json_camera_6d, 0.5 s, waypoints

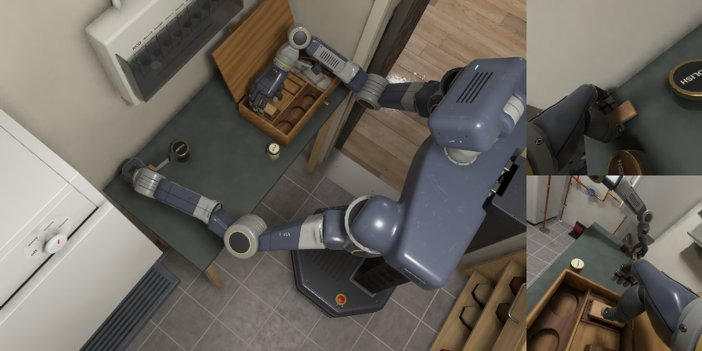R 16 -228 1316, -12 49 86, -66 61 -44, 58, tips 15 11 124, 21 84 126, 4 83 125, -12 84 122, -27 84 109. L -383 2 1322, -2 31 95, 74 64 -19, 29, tips 15 -26 124, 21 -70 125, 4 -70 125, -13 -69 122, -27 -67 110. Base. Camera 2120, 3 -36 -93
{"right": {"position": [0.016, -0.228, 1.316], "rotation": [0.739, 0.624, -0.254, -0.663, 0.605, -0.442], "gripper": 0.058, "thumb": [0.015, 0.011, 0.124], "index": [0.021, 0.084, 0.126], "middle": [0.004, 0.083, 0.125], "ring": [-0.012, 0.084, 0.122], "little": [-0.027, 0.084, 0.109]}, "left": {"position": [-0.383, 0.002, 1.322], "rotation": [0.668, -0.703, 0.243, 0.744, 0.641, -0.190], "gripper": 0.029, "thumb": [0.015, -0.026, 0.124], "index": [0.021, -0.070, 0.125], "middle": [0.004, -0.070, 0.125], "ring": [-0.013, -0.069, 0.122], "little": [-0.027, -0.067, 0.110]}, "base": [0.000, 0.000, 0.000]}

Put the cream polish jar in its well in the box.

{"right": {"position": [0.029, -0.165, 1.292], "rotation": [0.512, 0.799, -0.316, -0.854, 0.432, -0.290], "gripper": 0.060, "thumb": [0.015, 0.009, 0.124], "index": [0.021, 0.085, 0.126], "middle": [0.004, 0.084, 0.125], "ring": [-0.012, 0.085, 0.122], "little": [-0.028, 0.086, 0.109]}, "left": {"position": [-0.383, 0.003, 1.322], "rotation": [0.668, -0.703, 0.244, 0.744, 0.641, -0.190], "gripper": 0.014, "thumb": [0.013, -0.046, 0.118], "index": [0.021, -0.059, 0.122], "middle": [0.004, -0.064, 0.123], "ring": [-0.012, -0.066, 0.121], "little": [-0.027, -0.067, 0.109]}, "base": [0.000, 0.000, 0.000]}
